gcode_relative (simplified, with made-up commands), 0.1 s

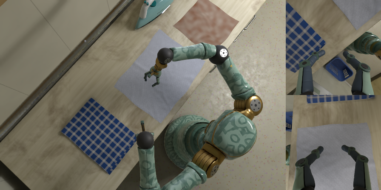R 480 34 123, 0 57 -82, 100 0 0, 33, tips 0 -24 96, 0 20 97. L 344 239 127, 12 -12 -99, -71 -71 0, 32, tips 0 23 97, 0 -20 97. Camera 324 270 1110, 14 -17 -98, -77 -63 0

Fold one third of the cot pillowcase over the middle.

T1 G91 G1 X15.5 Y9.4 Z-5.2 A2.2 B-0.7 C-9.2 S29.0
T1 M100 (thumb) 0.0 -2.2 0.1
T2 G91 G1 X-1.7 Y-12.4 Z-5.9 A-3.3 B-2.3 C-4.5 S0.7
T2 M100 (thumb) 0.0 -14.5 -4.0
T2 M100 (index) 0.0 16.2 -8.0
